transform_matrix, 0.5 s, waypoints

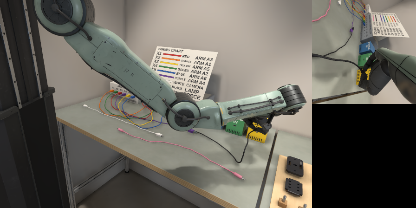R 730 270 112, 39 32 -86, -55 83 6, 0, tips 22 41 129, 25 67 132, 8 54 75, -13 51 67. Base. Camera 351 -508 493, -7 93 -36, 99 9 4
matrix: -0.739 -0.547 0.392 0.730 -0.446 0.835 0.323 0.270 -0.504 0.064 -0.861 0.112; gripper: 0.000; thumb: 0.022 0.041 0.129; index: 0.025 0.067 0.132; middle: 0.008 0.054 0.075; ring: -0.013 0.051 0.067
base: 0.000 0.000 0.000

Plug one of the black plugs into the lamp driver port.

matrix: -0.710 -0.609 0.355 0.684 -0.503 0.790 0.350 0.300 -0.493 0.070 -0.867 0.014; thumb: 0.025 0.057 0.120; index: 0.028 0.052 0.122
base: 0.000 0.000 0.001
